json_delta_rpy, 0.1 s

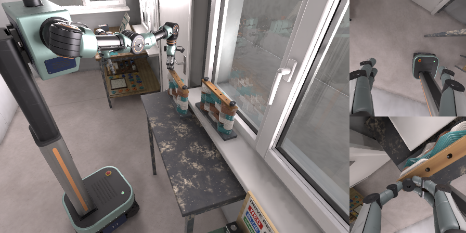R 679 -77 202, 0 0 -100, -82 -58 0, 19, tips 0 -18 145, 12 17 147, -12 18 146. L 424 328 123, 0 0 -100, 0 -100 0, 126, tips 0 75 145, 12 -74 147, -12 -74 147. Base. Camera -112 -1030 782, 51 59 -62, 76 -65 0

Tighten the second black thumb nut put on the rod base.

{"right": {"grip": 0.08, "thumb": {"thumb_x": 0.0, "thumb_y": -9.5, "thumb_z": 3.7}, "index": {"index_x": 0.0, "index_y": 5.9, "index_z": 2.2}, "middle": {"middle_x": 0.0, "middle_y": 6.0, "middle_z": 2.2}}}
